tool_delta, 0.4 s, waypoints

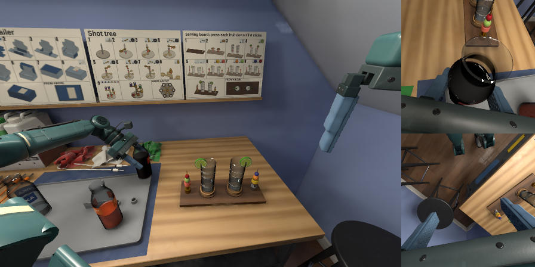R 225 104 143, 0 100 0, -90 0 44, 110. L -232 385 477, 69 72 -7, -17 7 -98, 58. Base. Head 26 29. Camera 510, 0 48 88, 100 0 0

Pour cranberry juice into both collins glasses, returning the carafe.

R500500500 L558476547508481525488 B500500500
